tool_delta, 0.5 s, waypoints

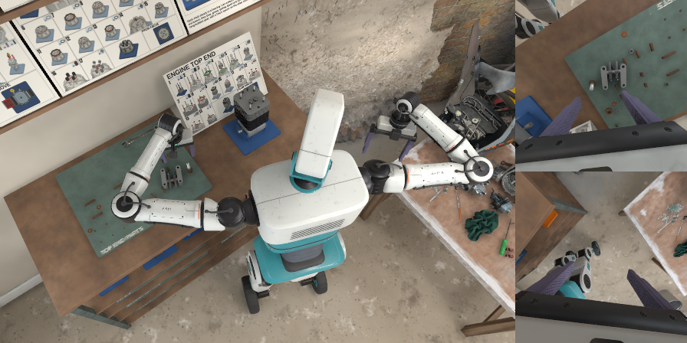R 504 1286 727, -5 98 -20, 97 0 -24, 128. L -283 1328 731, -6 99 8, -96 -3 -28, 97. Base. Camera 1465, 2 89 45, 100 -2 0

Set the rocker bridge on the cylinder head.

R501500500500500501500 L531549552504510505500
